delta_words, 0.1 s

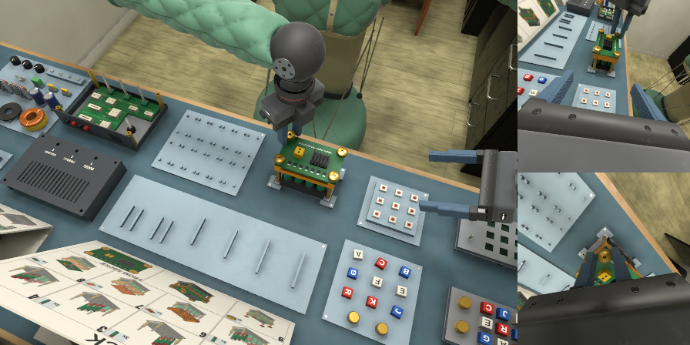R 54 602 453, 0 100 0, 81 0 59, 27. L 293 562 319, -85 41 34, 38 0 93, 96. Base. Camera 698, -1 86 52, 100 1 0

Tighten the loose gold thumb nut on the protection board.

R down 1 tipaway 0 close 27 L right 0 B500500500
